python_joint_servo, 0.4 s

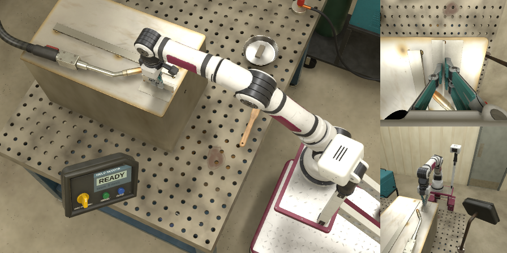R joints -13 38 -17 54 10 89 -1, 864 47 393, 0 0 -100, 0 100 0, 4. Torso joints 444. Camera 304 742 1976, 22 -34 -91, -90 -43 -6
arm.servo_j([-0.220, 0.664, -0.300, 0.947, 0.181, 1.554, -0.021])
arm.gripper.move(0.004)
torso.move(0.444)

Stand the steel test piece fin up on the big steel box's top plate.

arm.servo_j([-0.221, 0.664, -0.300, 0.958, 0.180, 1.544, -0.022])
arm.gripper.move(0.040)
